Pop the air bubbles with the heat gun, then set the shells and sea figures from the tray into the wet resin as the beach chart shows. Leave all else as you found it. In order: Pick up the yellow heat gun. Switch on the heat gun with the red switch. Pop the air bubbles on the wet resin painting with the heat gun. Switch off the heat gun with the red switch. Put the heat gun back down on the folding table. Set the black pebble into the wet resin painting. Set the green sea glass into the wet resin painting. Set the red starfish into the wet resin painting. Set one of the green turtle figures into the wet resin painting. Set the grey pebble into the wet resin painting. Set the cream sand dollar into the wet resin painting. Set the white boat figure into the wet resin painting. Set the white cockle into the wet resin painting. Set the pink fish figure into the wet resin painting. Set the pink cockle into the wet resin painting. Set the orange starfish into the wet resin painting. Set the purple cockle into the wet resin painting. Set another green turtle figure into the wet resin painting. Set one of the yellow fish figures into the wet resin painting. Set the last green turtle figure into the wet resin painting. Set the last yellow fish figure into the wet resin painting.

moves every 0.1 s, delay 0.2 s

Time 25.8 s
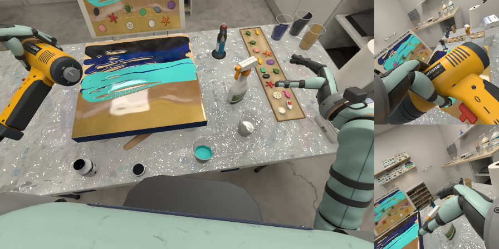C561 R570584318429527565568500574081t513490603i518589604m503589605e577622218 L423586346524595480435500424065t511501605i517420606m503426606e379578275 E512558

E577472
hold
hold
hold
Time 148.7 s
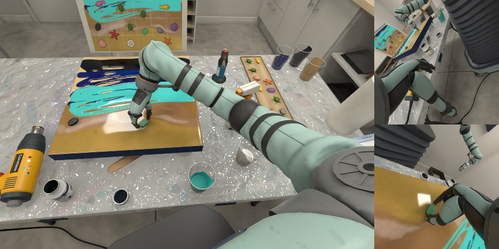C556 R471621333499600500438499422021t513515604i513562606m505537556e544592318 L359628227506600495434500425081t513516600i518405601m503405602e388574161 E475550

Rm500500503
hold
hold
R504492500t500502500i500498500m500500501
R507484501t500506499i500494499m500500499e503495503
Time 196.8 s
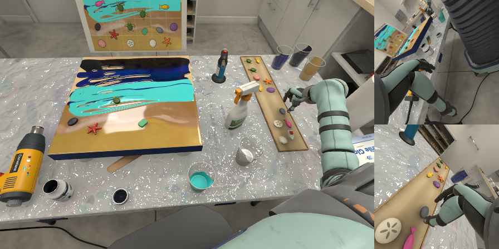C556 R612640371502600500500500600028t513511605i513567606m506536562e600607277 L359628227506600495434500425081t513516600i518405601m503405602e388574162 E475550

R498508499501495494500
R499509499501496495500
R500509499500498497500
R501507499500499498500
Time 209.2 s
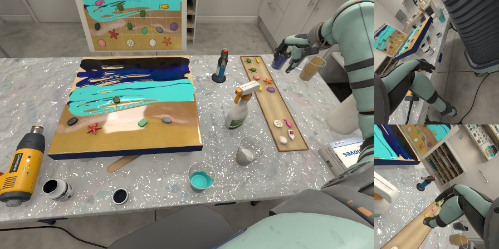C556 R583589368502600503466498594031t513509604i512569605m506536562e613583290 L359627227506600495434500425081t513516600i518405601m503405602e388574162 E475550

R535535485500507500500
R531537485500507500500
R522541486499507500500
R512545486499507500500e483527477
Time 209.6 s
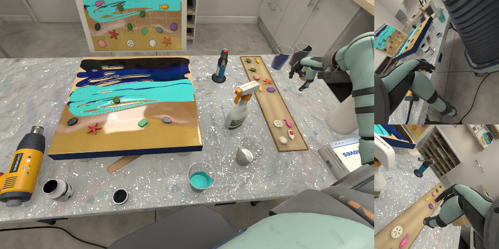C556 R601606362501600502477498597031t513509604i512569605m506536562e612595275 L359628227506600495434500425081t513516600i518405601m503405602e388574162 E475550

R503546487500507500500
R497545488500506500500
R496542488500505500500
R496536490500505500500
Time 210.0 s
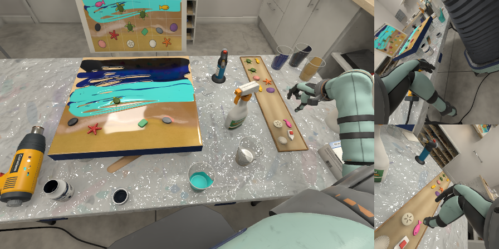C556 R604627356500600501487499599031t513509604i512569605m506536562e604607265 L359628227506600495434500425081t513516600i518405601m503405602e388574162 E475550

R498526494e485512491
R500516497500502500500
R500507499
R500501500
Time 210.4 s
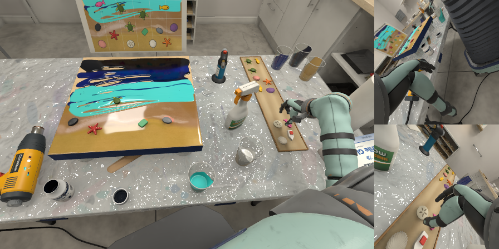C556 R603639354500600501492499600031t513509604i512569605m506536562e599611261 L359628227506600495434500425081t513516600i518405601m503405602e388574162 E475550

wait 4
R500499500
hold
hold
Ri500501500
Rt500498501i500503501
Rt500492501i500510501
Rt500486500i500515499
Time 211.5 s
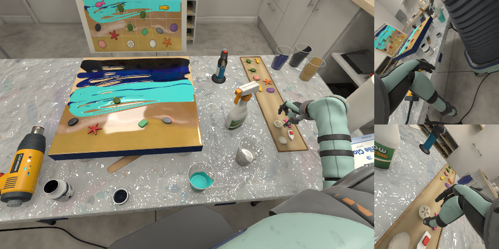C556 R602640354500600501493499600031t513509604i512570605m506536562e598612260 L359628227506600495434500425081t513516600i518405601m503405602e388574162 E475550

Rt500484498i500515498
Rt500488498
hold
hold
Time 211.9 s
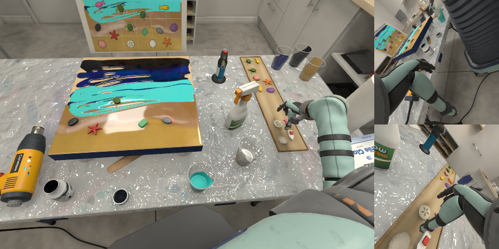C556 R602640354500600501493499600057t512492604i512587604m506536562e598612260 L359628227506600495434500425081t513516600i518405601m503405602e388574162 E475550

Ri501501500
hold
Rt500502501i500493502
R500500499t500508501i500488497
R500501499t501510498i500489496
R500503499t500512494i500490488
R500505499i500496493
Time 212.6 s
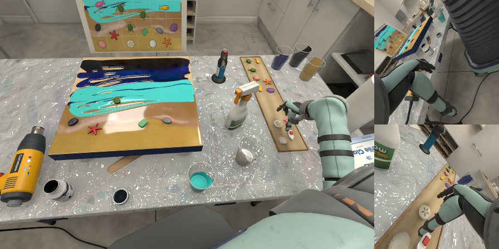C556 R602641354500600501493499600052t512493604i513578604m506536562e597612260 L359628227506600495434500425081t513516600i518405601m503405602e388574162 E475550

R500506500i500497494
R500506500500499500500t497497492i500498496
R500506500
R500505500t499498490
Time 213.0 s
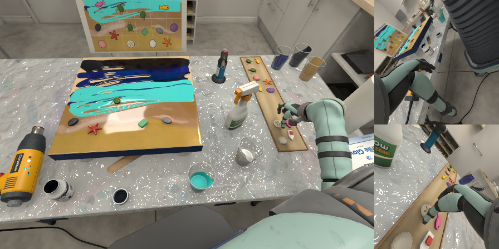C556 R602643354500600501493499600033t513509606i513572595m506536562e597613260 L359628227506600495434500425081t513516600i518405601m503405602e388574162 E475550

R500504500t499502493
R500502499t500501500i500498500
Rt500502501i500496499m500500498
Rt500501497i500500499m500500501
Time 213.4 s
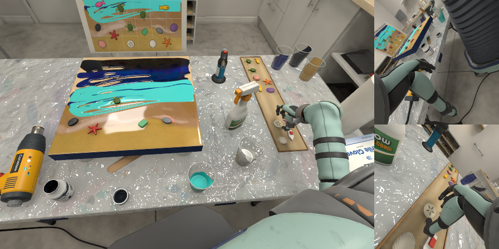C556 R602646354500600501492499600033t513508593i513570592m506536562e596614260 L359628227506600495434500425081t513516600i518405601m503405602e388574162 E475550

R501499500t500502498i500499499m499500500
Rt500501497i500502500m500500501
hold
R501501499
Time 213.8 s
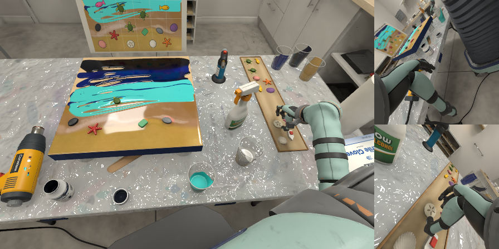C556 R602646354500600501492499600030t513509592i513568591m505536562e596614260 L359628227506600495434500425081t513516600i518405601m503405602e388574162 E475550

R501504499
R501506500
R501506500
R500505500
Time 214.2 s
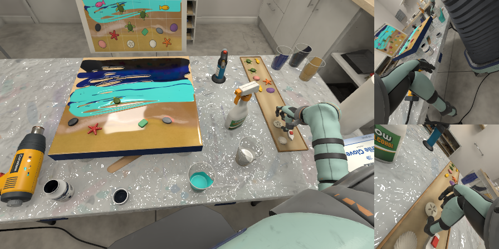C556 R602648354500600501492499600031t513509591i513569591m506536562e595614260 L359628227506600495434500425081t513516600i518405601m503405602e388574162 E475550

R500504500
R500503500
R500502499
hold
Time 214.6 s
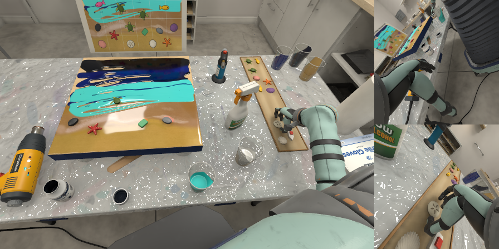C556 R602650354500600501492499600031t513509591i513569591m506536562e595614260 L359628227506600495434500425081t513516600i518405601m503405602e388574162 E475550

hold
hold
hold
R501499500
R501500500
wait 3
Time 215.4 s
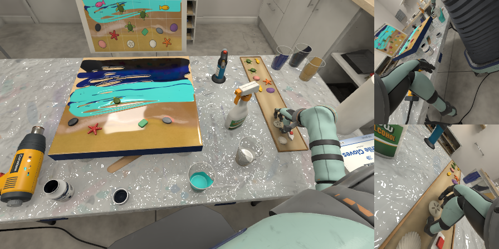C556 R602651354500600501492499600031t513509591i513569591m506536562e595614260 L359628227506600495434500425081t513516600i518405601m503405602e388574162 E475550

R501500499
R502500499
R502500500
hold
R500500500
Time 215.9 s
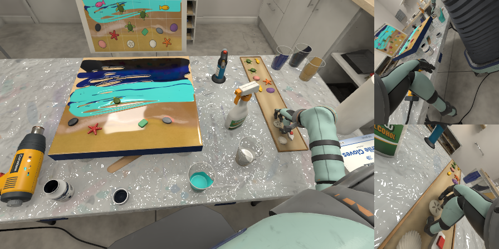C556 R602652354500600501492499600031t513509591i513569591m506536562e595614260 L359628227506600495434500425081t513516600i518405601m503405602e388574162 E475550

hold
R501500499
R501500499
hold
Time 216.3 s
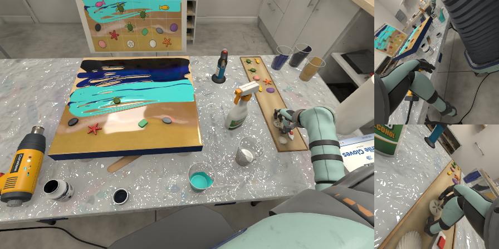C556 R602652354500600501492499600031t513509591i513569591m506536562e595614259 L359628227506600495434500425081t513516600i518405601m503405602e388574162 E475550

R500500500
hold
Rt499500500
hold
R501500500t499500500
Rt499500500
Rt500504499i500495500
Rt501504499
Ri501495500
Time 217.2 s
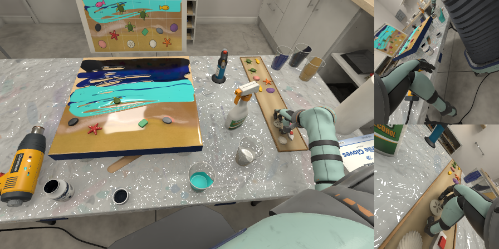C556 R602652354500600501492499600031t512509591i513569591m506536562e595615260 L359628227506600495434500425081t513516600i518405601m503405602e388574162 E475550

Rt501505500i501495500
Ri501495500
Ri500495500
Rt500498500i500499500
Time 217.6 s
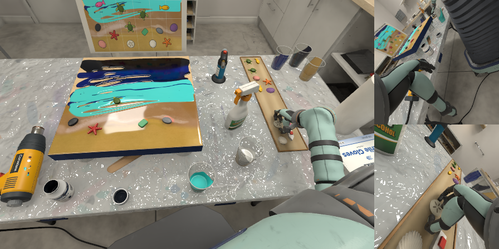C556 R602653354500600501492499600024t513514590i514563591m506536562e594615260 L359628227506600495434500425081t513516600i518405601m503405602e388574162 E475550

Rt500501499i500498499m500500499
R501500499t500502499i500498499m500500497
Rt500504499i500496499
R500500500m500500497
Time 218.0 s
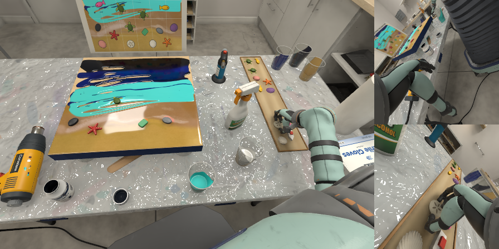C556 R602653354500600501492499600021t513515590i514561591m506536562e594615260 L359628227506600495434500425081t513516600i518405601m503405602e388574162 E475550

Rt500503500m500500497
hold
Rm500500497
hold
hold
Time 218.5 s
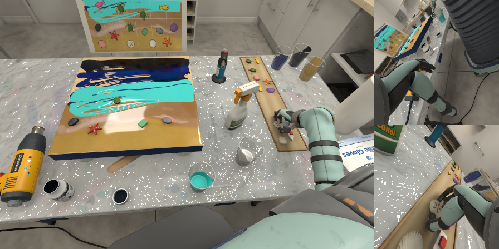C556 R602653354500600501492499600020t513516590i514561591m506537557e594615260 L359628227506600495434500425081t513516600i518405601m503405602e388574162 E475550

Rm500501499
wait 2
R501498499
R501496499
R501492500
R501486500
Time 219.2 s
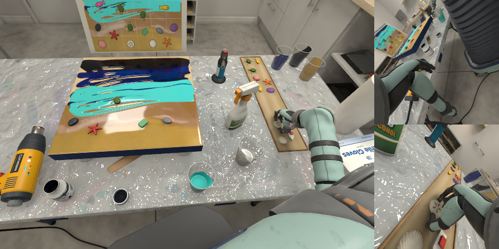C556 R602652354500600501492499600020t513516591i514561591m506537555e594615259 L359628227506600495434500425081t513516600i518405601m503405602e388574162 E475550

R501476501
R501466502501499501500
R502457504501498501500
R504451507502498500500e517486512
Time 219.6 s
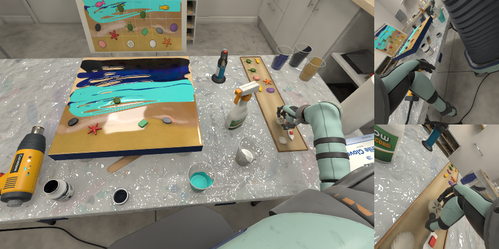C556 R602642354500600501492499600020t513516591i514561591m506537555e598612260 L359628227506600495434500425081t513516600i518405601m503405602e388574162 E475550

R506450509503497501500
R506450511504496501500
R500451512504496501500e515482518
R492453512504496501500t500504499i501495499
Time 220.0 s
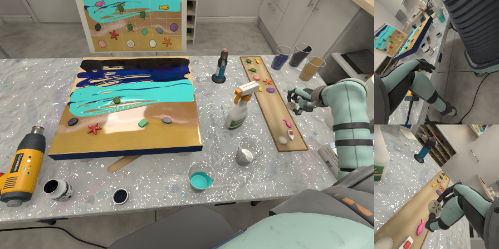C556 R604621358499600506487494599020t513516591i514561591m506537555e607604266 L359628227506600495434500425081t513516600i518405601m503405602e388574162 E475550

R482456512504496501500
R472459511504496501500
R465463511504496501500e501489522
R461467512504496501500
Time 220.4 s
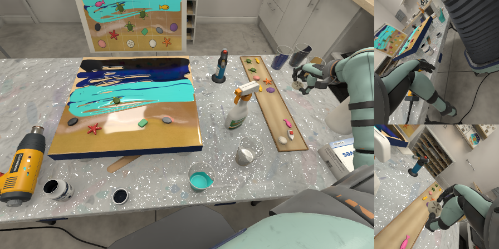C556 R598603363498599511482489598020t513517591i514560592m506537555e610598272 L359628227505600495434500425081t513516600i518405601m503405602e388574162 E475550

R459471511504496501500
R457476509504496502500
R454483506503496502500e491495522
R452488502502496501500
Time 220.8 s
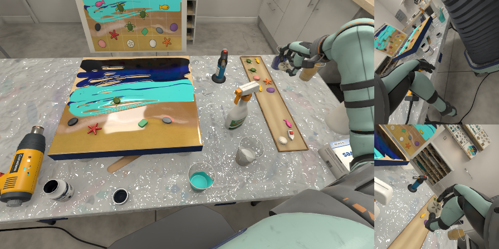C556 R578589369496598517476482595020t513517591i514560592m506537555e610591285 L359628227505600495434500425081t513516600i518405601m503405602e388574162 E475550

R450493500502496501500
R449496498502496501500e484501521
R449498494501496501500
R450499490500495501500e482500520
